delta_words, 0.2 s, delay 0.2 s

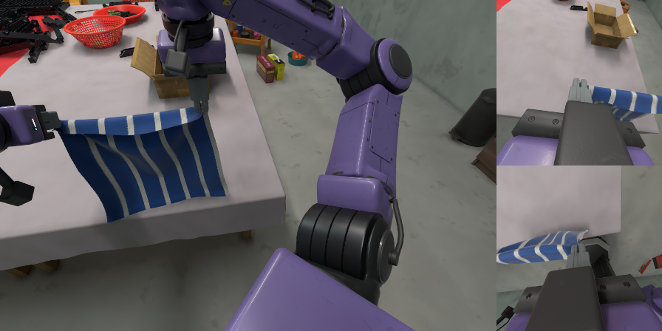R -88 247 385, -4 99 12, 99 2 17, 3. L -345 248 333, -15 51 85, 98 0 17, 2. Camera 510, 0 74 68, 100 0 0

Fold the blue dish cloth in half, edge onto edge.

R left 13 down 48 away 78 tipaway 0 open 3 L left 13 down 49 away 74 tipaway 10 tipleft 2 close 2
